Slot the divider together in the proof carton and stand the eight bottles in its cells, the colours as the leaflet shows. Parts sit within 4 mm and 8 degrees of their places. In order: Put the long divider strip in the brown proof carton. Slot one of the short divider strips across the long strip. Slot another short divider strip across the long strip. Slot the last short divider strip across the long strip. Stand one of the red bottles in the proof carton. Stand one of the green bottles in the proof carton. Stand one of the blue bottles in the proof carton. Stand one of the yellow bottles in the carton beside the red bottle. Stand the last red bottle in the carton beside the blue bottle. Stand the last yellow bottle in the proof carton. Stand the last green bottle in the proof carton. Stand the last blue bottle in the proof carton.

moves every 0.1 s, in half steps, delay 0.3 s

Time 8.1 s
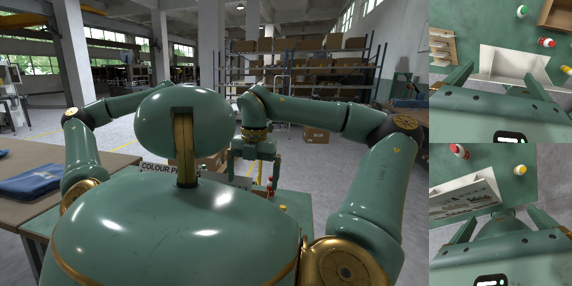C518 R524576392500600501592500460110e589534363 L461575448501600500591500460110e395538423

hold
R500496498 L500496498
R500490498e498488496 L500490498e500488496
R498482498e496476490 L498482498e500476492
R498474496e496468488 L498472496e498468490
R500466496e494462488 L500464496e500462490
R500458498502500500500e495456486 L500458498e500456490
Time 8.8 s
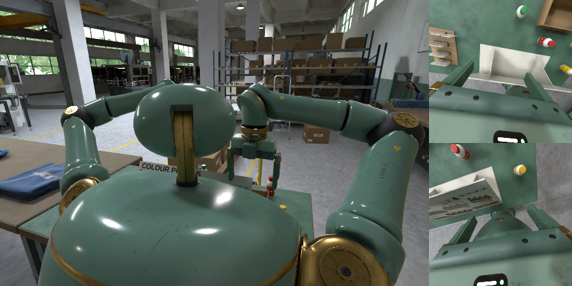C518 R524575392500600500592500460110e589533362 L461573448500600500591500460110e395537422

R500454498e493450484 L500454498502500500500e500450488
R500448498e491446484 L498448498e503446486
R500444500e489446484 L498444500e505446486
R498454500e490454488 L500454500e504454490
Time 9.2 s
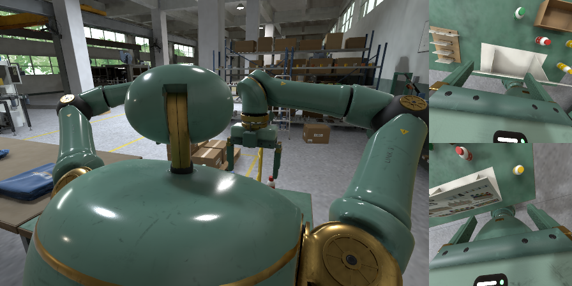C518 R524566391500600501592501460110e588525359 L461565448501600500591500460110e396528420

R500462500e492458490 L500460500e502460492
R500464498e494460490 L500464498e502462494
R500460498e494460490 L500460498e502458492
R500460498e494460492 L500460498e502460492
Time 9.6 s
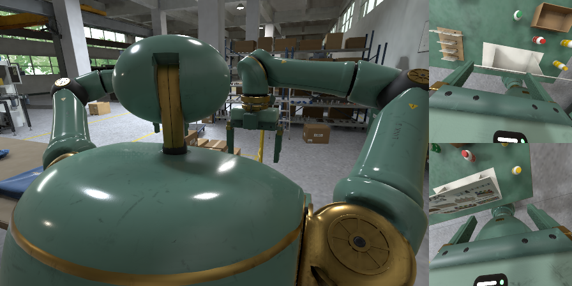C518 R524556391500600501592500460110e586513356 L460554448500600501591500459110e397517417

R500462500e494460492 L500462500e502460494
R500464500e494460494 L500464500e502462494
R500462500e494460494 L500462500e502460494
R500458498e494456492 L500458498e502458494
